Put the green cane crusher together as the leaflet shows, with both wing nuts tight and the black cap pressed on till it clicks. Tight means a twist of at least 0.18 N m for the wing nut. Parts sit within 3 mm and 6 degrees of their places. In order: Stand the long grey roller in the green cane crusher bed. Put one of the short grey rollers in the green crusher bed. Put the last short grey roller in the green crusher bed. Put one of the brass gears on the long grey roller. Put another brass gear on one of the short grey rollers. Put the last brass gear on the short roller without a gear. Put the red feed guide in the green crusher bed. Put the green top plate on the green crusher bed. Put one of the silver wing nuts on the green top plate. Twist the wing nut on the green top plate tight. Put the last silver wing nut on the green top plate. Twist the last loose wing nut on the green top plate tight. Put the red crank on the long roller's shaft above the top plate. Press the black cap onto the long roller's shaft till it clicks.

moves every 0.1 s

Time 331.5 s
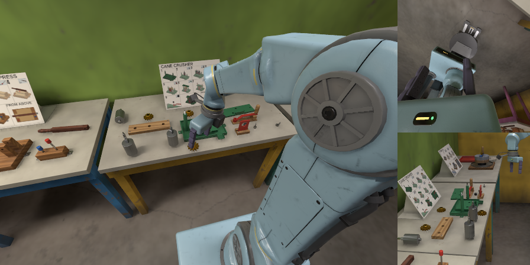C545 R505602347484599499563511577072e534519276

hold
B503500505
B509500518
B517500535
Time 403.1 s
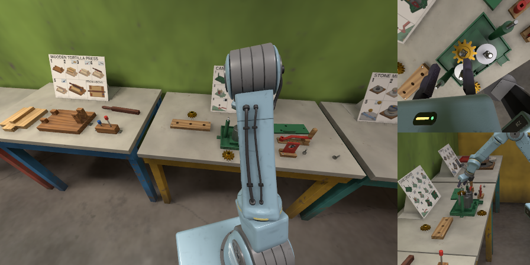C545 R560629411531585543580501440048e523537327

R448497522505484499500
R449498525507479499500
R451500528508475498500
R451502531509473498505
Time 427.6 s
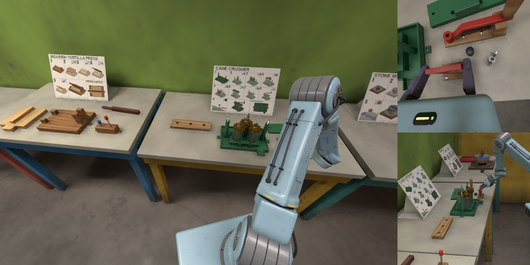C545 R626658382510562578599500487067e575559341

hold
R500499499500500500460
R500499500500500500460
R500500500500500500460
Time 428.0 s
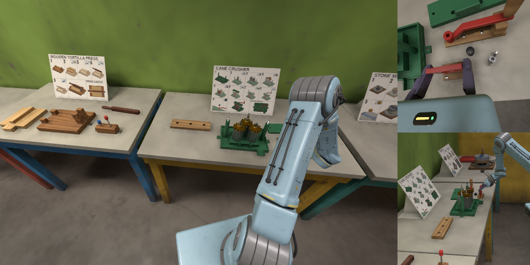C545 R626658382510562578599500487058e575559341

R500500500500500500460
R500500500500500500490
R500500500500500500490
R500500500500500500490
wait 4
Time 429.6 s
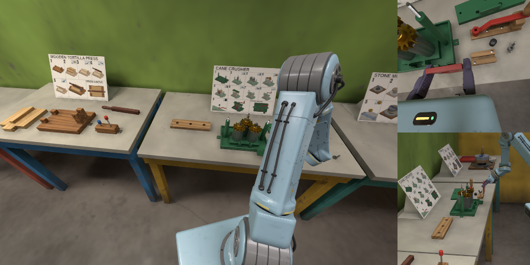C545 R602643376510561578599500487057e557542331

R448497503
R448499511
R452499520500500501500
R457499526
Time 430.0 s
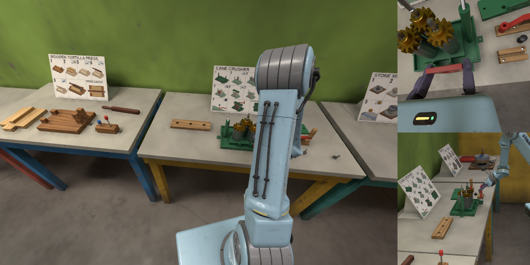C545 R580642382510562578599500487057e542538329

R464500528
R471503526
R483507517
R492510508
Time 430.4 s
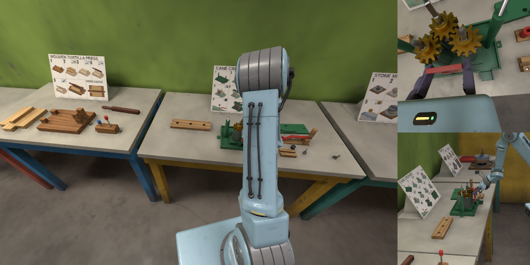C545 R570644391510562578599500487057e532540332

R497507502
R499502500
hold
hold
hold
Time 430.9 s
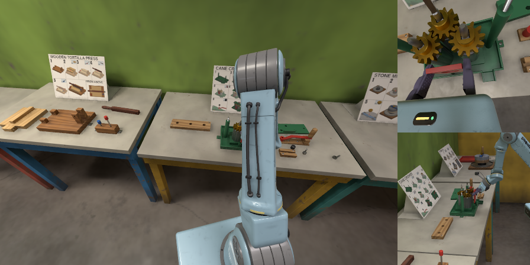C545 R569646392510562578599500487057e532542334

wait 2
R500501500
R499503501
R499504501
R499504501501500500500
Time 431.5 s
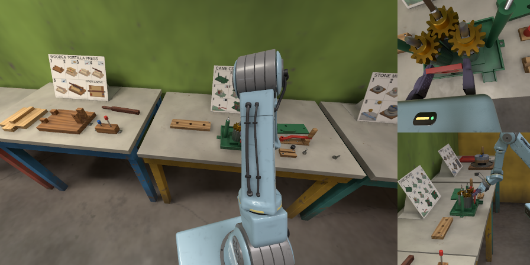C545 R569647392510562578599500487057e532543335

R500504500
R500505500
R499506500
R499506500
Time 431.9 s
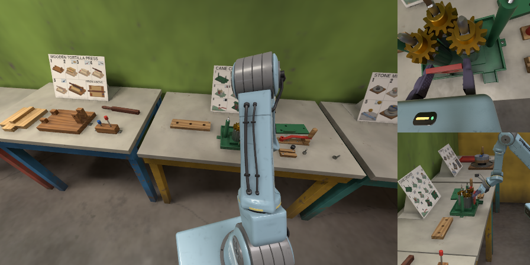C545 R569650392510561579599500487057e531545338

R499505499
R499505499500500500500
R499505500
R499505501
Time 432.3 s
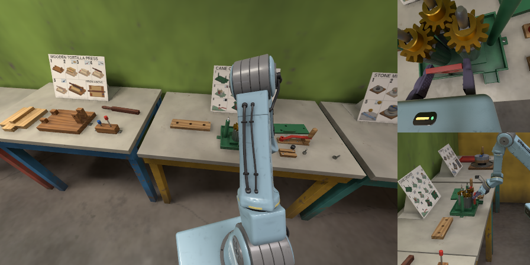C545 R569652392510561579599500487057e531547340

R499505501
R499505500
R499505500
R499505500
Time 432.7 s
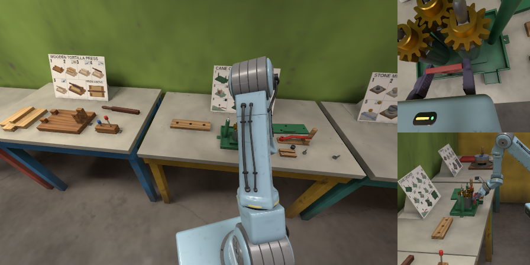C545 R569654392511561578599500487057e531549342

R499506500
R498506500
R498506501
hold
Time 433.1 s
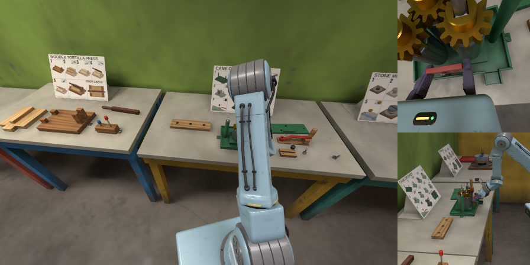C545 R569657392510561579599500487057e531551344

R499499500
hold
hold
hold
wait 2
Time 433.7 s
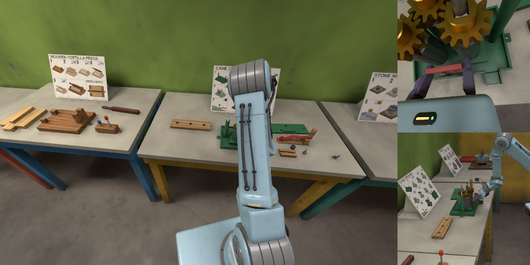C545 R569656392511561578599500487057e531551344

R498500500500500500514
R498500500500500500510
hold
hold
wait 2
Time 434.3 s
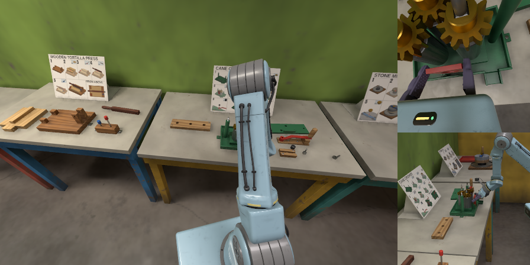C545 R569656392511561578599499486067e531551344

R501494497
R504486492500500501485
R513473488499504501500
R522466487497509502460
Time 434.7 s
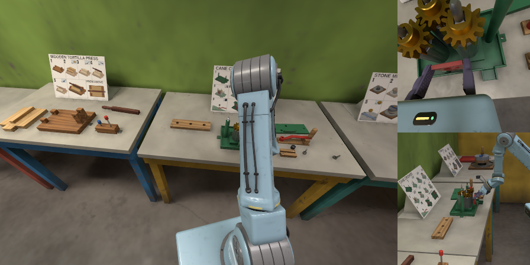C545 R570651389511562578599500486060e532545338

R539470491495518503460
R551480497494525505464
R542492506492529505500
R535495508492530505500
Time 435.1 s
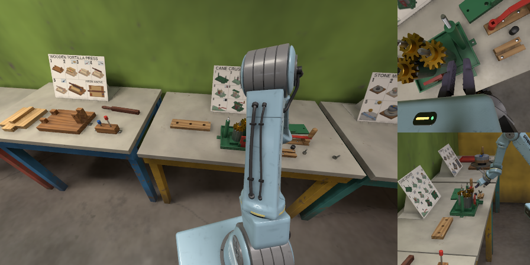C545 R588642388531570565589503454015e534538330

R531498508492530505500
R529500508492530505500
R528502510493530506500
R529503513494530508500
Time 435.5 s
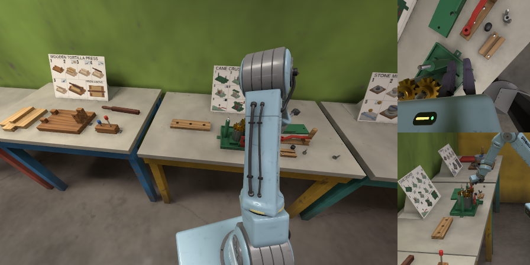C545 R601641392548579538559503419015e536541334

R532504517495530509500
R534507520497528509500e525526525
R536514525497525508500e527535531
R537520528498520506500
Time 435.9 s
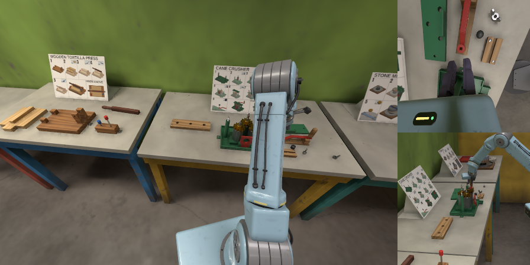C545 R616645401548587512520503402015e548553345

R538525529499514504500
R535528529499510504500
R531527526499508503500
R524523521500507502500
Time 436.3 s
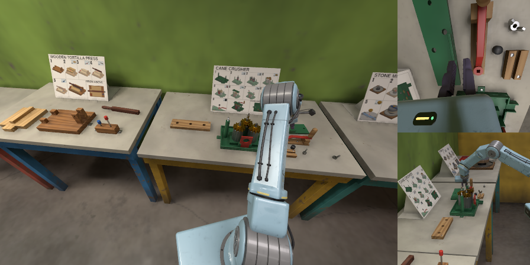C545 R631656413543590502502501400015e562573356

R517516516500505501500
R512510511
R506504506500501500500
hold
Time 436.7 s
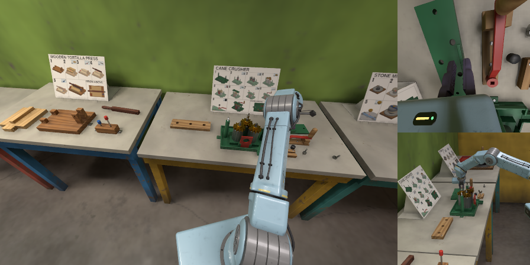C545 R637661418542591499496501400015e569584359

hold
hold
hold
R501508501
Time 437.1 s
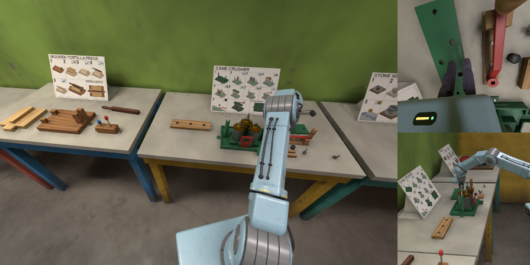C545 R637661418542591499496501400015e569584359

R501515501
R501518502
R501516503499500500503
R501514503
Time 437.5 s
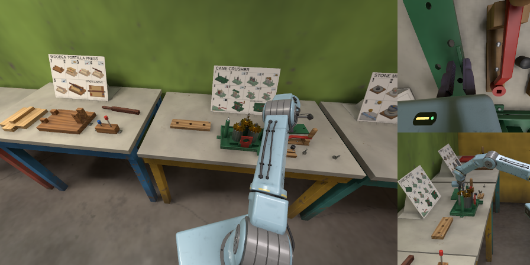C545 R638669419542591498496500400018e570589360

R501510503500500500497
hold
hold
R500501501500500500487
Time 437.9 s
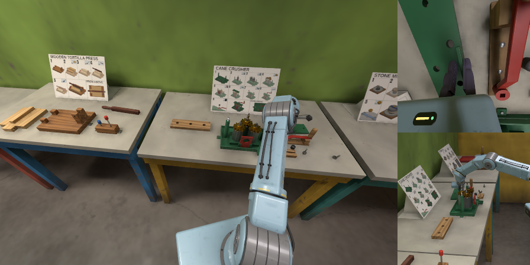C545 R638670419542591498496500400011e570592361

R500501500
hold
hold
hold
hold
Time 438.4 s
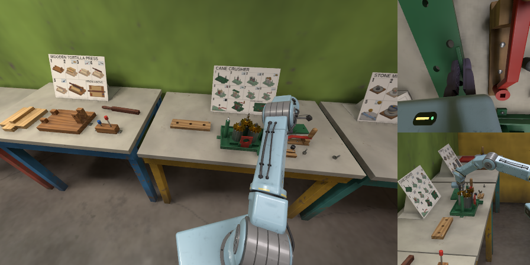C545 R638670419542591498496500400008e570592361

R500492500
R500481500
R498468501
R494460501
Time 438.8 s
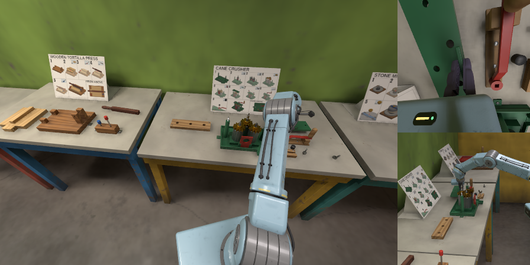C545 R637662419542591497496499400008e570588360

R487456500
R481452497e480466492
R477452496501501500500
R474451498
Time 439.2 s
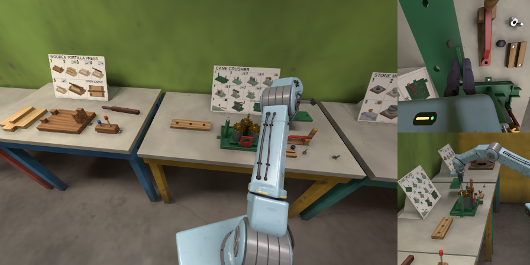C545 R628642418542591498496500400008e562574356

R473451499
R472451500
R466458499501501499500
R460470498501502500500
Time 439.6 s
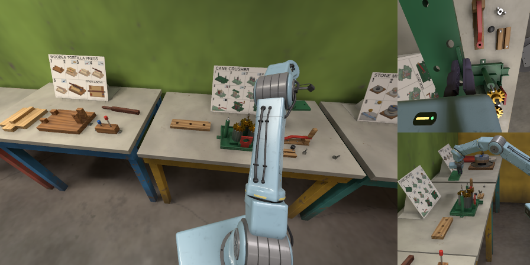C545 R615624418542591498495500400008e553562351

R452483496500503500500
R447493493500503500500e461483490
R444499493501503500500
R445500495501503500500
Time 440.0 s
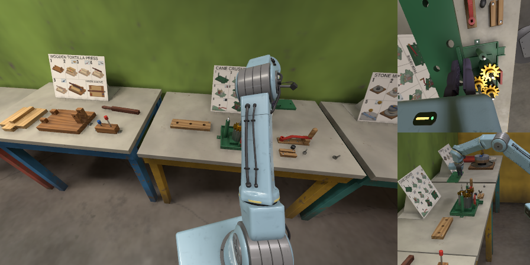C545 R592621415542591496490500401008e537555347

R446499496
R447498497500501500500
R454498496
R464499496501501500500
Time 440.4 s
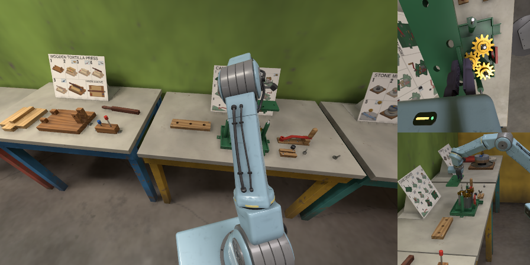C545 R571621414542591494488499401008e525551343

R477503497
R487508498
R496507499
hold
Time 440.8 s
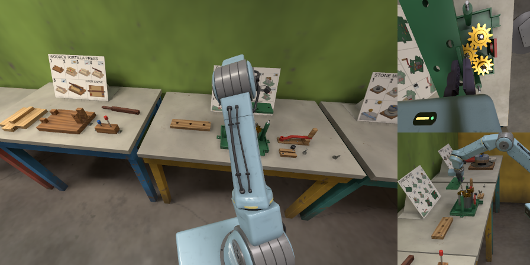C545 R566624413542591494488499401008e521551342

hold
hold
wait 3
R499497491502500499500
R498496482
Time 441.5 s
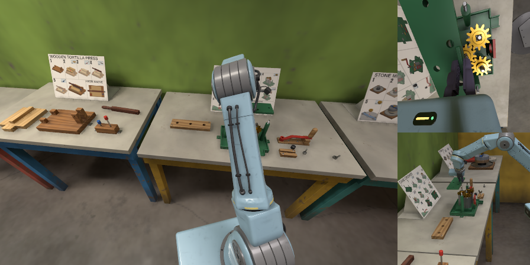C545 R565624410542590495488501401008e521550341

R496496474e492484481
R496498472501501500500e492484480
R497500475e495486483
R499502481
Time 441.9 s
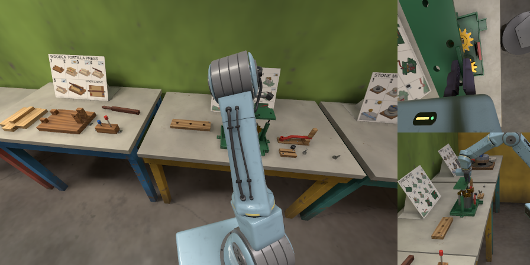C545 R564624400542591495487501401008e518543333

R500506491501500500500
R500508498
R500505500
hold
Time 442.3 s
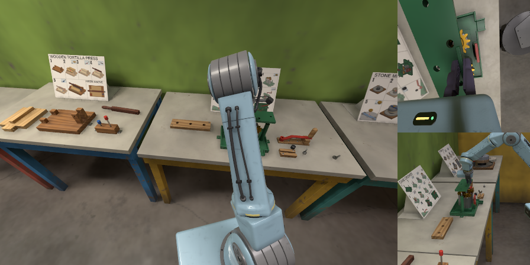C545 R564627398542591496487501401008e517543333

hold
hold
hold
R500500501
R500503501
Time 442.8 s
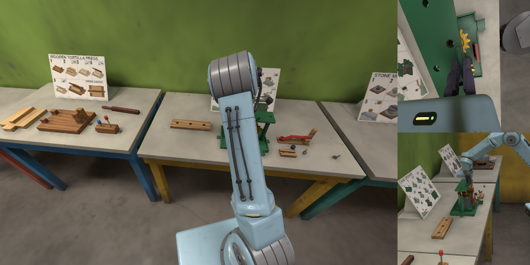C545 R564628399542591496487501401008e517543333

R499504501
R499504500
R499504500
R499504500
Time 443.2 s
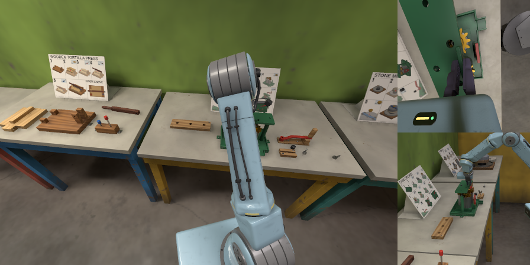C545 R564630399542591496487501401008e517544334

R499504499
R500506499
R500498500500500500500
hold
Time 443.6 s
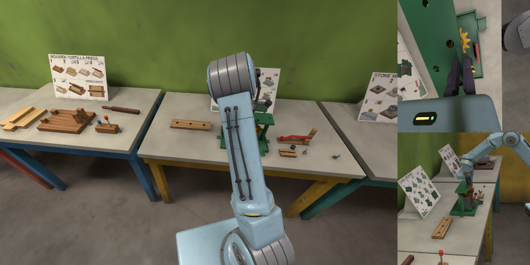C545 R564630398542591496487502401008e517544334

R500498500
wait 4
R499499500
R499500500
hold
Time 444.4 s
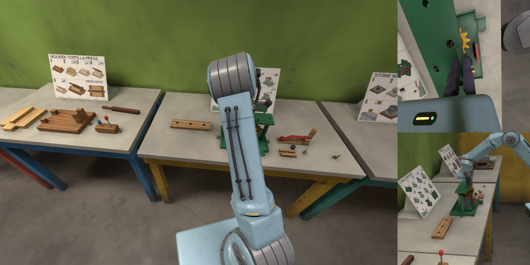C545 R564631398542591496487502401008e517544334

R500500501
hold
R500500500
hold
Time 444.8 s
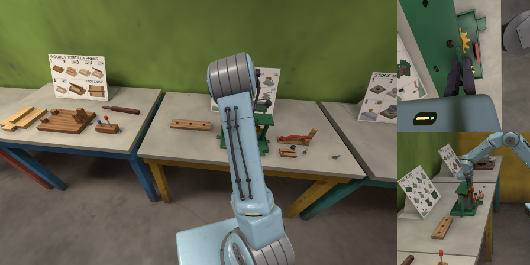C545 R564631398542591496487502401008e517544334

R500500500
hold
R500500501
hold
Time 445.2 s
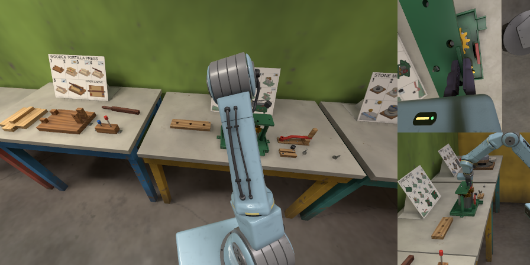C545 R564632398542591496487502401008e517544335

R499500500
R499500500
R500500500
R500500500
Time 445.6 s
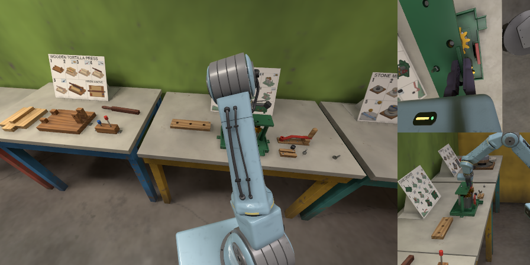C545 R564633398542591496487502401008e517545335

hold
R500500500
R500500501
R500500501
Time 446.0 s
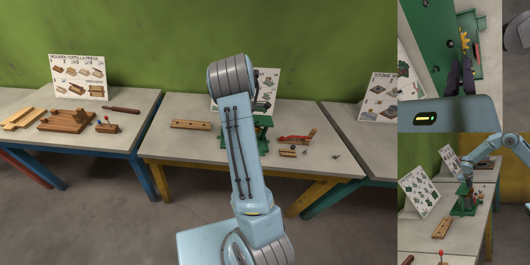C545 R564634398542591496487502401008e517545335

hold
R500500501
hold
R500500501
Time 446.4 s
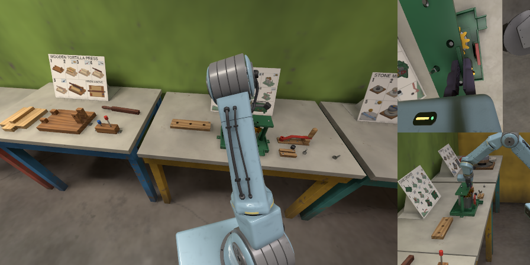C545 R564634398542591496487501401008e517545336

hold
R500500501
hold
hold
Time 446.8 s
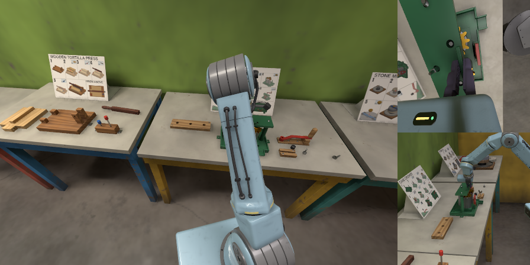C545 R564635398542591496487502401008e517545336

R499499501
hold
R500500501
R500500501
hold
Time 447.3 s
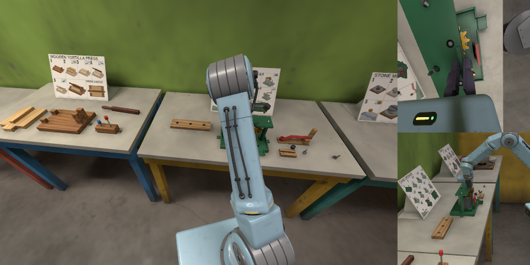C545 R564635398542591496487502401008e517546336

hold
R500499501
R500500501
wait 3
R500499501
R500500501
